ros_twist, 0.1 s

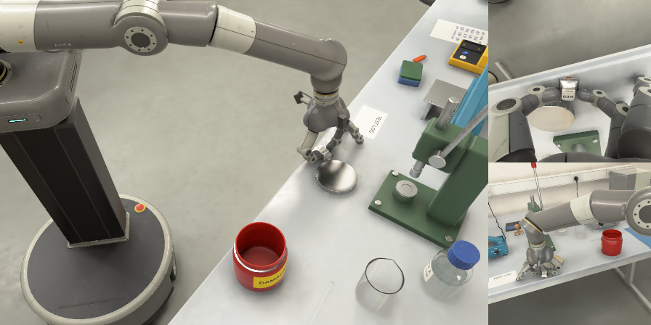R 174 794 7, 12 10 -99, -46 89 4, 27, tips 0 -29 158, 30 116 164, 0 22 160, -30 106 171. Camera 828 469 768, -65 10 -75, 16 99 0

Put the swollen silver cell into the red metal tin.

twist: {linear: {x: 0.032, y: -0.006, z: 0.123}, angular: {x: 0.00, y: 0.00, z: 0.00}}
gripper: {position: 0.012}
thumb: {thumb_x: 0.000, thumb_y: 0.000, thumb_z: 0.000}
index: {index_x: 0.000, index_y: -0.018, index_z: 0.004}
middle: {middle_x: 0.000, middle_y: 0.000, middle_z: 0.000}
ring: {ring_x: 0.000, ring_y: 0.032, ring_z: -0.011}
